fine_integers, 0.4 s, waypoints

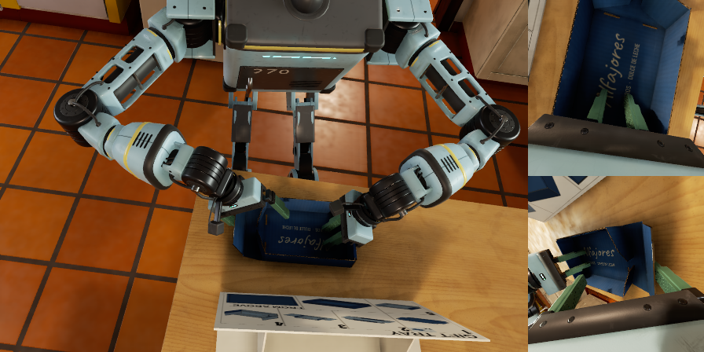R 499 -95 70, 5 57 -82, -8 -82 -57, 110. L 515 67 17, -4 -43 -90, -99 10 0, 31. Base. Camera 982 -192 942, -56 11 -82, 6 99 9
49916,-9478,6997,-25296,1186,-333,11000,51543,6681,1687,18630,-20669,4217,3060,0,0,0

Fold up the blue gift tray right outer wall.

50031,-8789,7945,-25198,1257,-414,11000,51595,6669,471,18770,-20756,4125,3055,22,-35,0
